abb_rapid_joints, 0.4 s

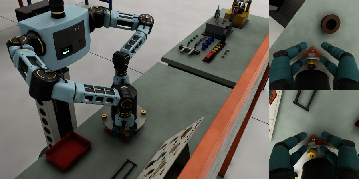R joints 90 26 -110 78 -83 69 21, 524 -116 108, -3 5 -100, -87 -50 0, 31, tips 18 -23 131, 19 23 131, -19 21 131, -19 -24 131. L joints 80 44 -103 127 -110 76 130, 344 105 108, 4 -4 -100, 71 70 0, 30, tips 19 23 131, 19 -23 131, -19 -24 131, -19 22 131. Torso joints 732. Base. Camera 971 -743 953, -43 67 -61, 83 56 3
T_ROB_R: MoveAbsJ [90.0,26.2,-110.2,78.5,-82.8,68.9,20.8], vmax, fine, tool0;
T_ROB_R: g_MoveTo 30.8;
T_ROB_R: Set_thumb [18.2,-23.5,130.6];
T_ROB_R: Set_index [18.6,23.5,131.3];
T_ROB_R: Set_middle [-18.6,20.8,130.7];
T_ROB_R: Set_ring [-18.6,-24.5,131.2];
T_ROB_L: MoveAbsJ [80.1,44.3,-103.2,127.1,-110.5,76.0,130.4], vmax, fine, tool0;
T_ROB_L: g_MoveTo 30.2;
T_ROB_L: Set_thumb [18.7,23.2,131.3];
T_ROB_L: Set_index [18.6,-23.2,131.4];
T_ROB_L: Set_middle [-18.6,-24.4,131.4];
T_ROB_L: Set_ring [-18.6,21.6,131.1];
Set_torso [732.2];
Set_base [0.0,0.0,0.0];

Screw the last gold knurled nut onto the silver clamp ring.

T_ROB_R: MoveAbsJ [89.7,18.7,-110.5,74.3,-81.6,68.8,24.1], vmax, fine, tool0;
T_ROB_R: Set_index [18.6,23.4,131.3];
T_ROB_R: Set_middle [-18.6,22.0,131.0];
T_ROB_R: Set_ring [-18.6,-22.5,131.2];
T_ROB_L: MoveAbsJ [79.3,34.6,-101.2,120.3,-108.9,77.5,132.8], vmax, fine, tool0;
T_ROB_L: g_MoveTo 30.5;
T_ROB_L: Set_thumb [18.7,23.5,131.3];
T_ROB_L: Set_index [18.6,-23.1,131.4];
T_ROB_L: Set_middle [-18.6,-22.4,131.4];
T_ROB_L: Set_ring [-18.6,23.4,130.8];
Set_base [0.1,-0.1,0.0];
